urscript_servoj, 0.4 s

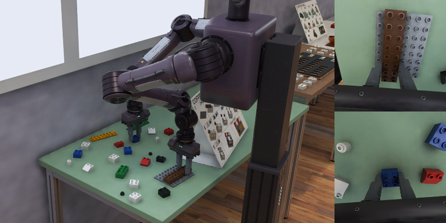R joints 85 15 -128 76 -51 4 -4, 496 -107 21, 0 0 -100, 38 93 0, 31. L joints 69 13 -123 118 -65 -35 88, 195 45 26, 0 0 -100, 96 -26 0, 31. Torso joints 800. Base. Camera -377 1435 917, 39 -83 -40, -90 -44 4
servoj([1.4872, 0.2633, -2.2340, 1.3264, -0.8849, 0.0725, -0.0677]) # right
rq_move(184) # right
servoj([1.2083, 0.2301, -2.1386, 2.0604, -1.1365, -0.6130, 1.5282]) # left
rq_move(184) # left
set_torso([0.800])
set_base([0.000, 0.000, 0.0000])

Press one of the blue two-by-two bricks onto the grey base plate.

servoj([1.4904, 0.2653, -2.2329, 1.3314, -0.8866, 0.0716, -0.0660]) # right
rq_move(254) # right
servoj([1.2063, 0.2312, -2.1367, 2.0620, -1.1393, -0.6146, 1.5380]) # left
rq_move(161) # left
